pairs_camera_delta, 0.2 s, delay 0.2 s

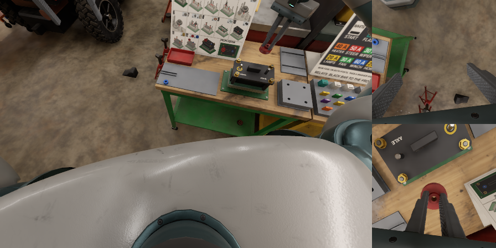R 376 -361 566, 0 35 94, -63 -72 27, 21. L -369 -363 421, 0 36 93, -98 16 -6, 128. Head -10 69. Camera 557, 0 -36 -93

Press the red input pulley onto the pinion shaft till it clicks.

R: position x=-71 y=+39 z=-27 rotation rx=-0.2 ry=-0.1 rz=+0.0 grip=-20 | L: position x=+0 y=+0 z=+0 rotation rx=+0.1 ry=+0.1 rz=+0.0
